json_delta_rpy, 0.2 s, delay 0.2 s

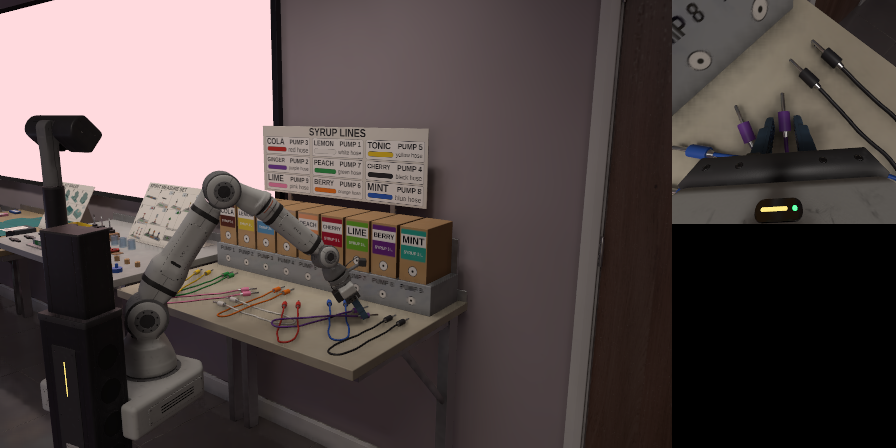R 505 -456 18, 33 -42 -85, -79 -61 -1, 27. Base. Camera -1031 -1123 639, 88 43 -20, 44 -90 0

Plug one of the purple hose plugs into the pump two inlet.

{"arm": {"position": {"x": 0.4, "y": -0.1, "z": 0.2}, "grip": 0.00}}
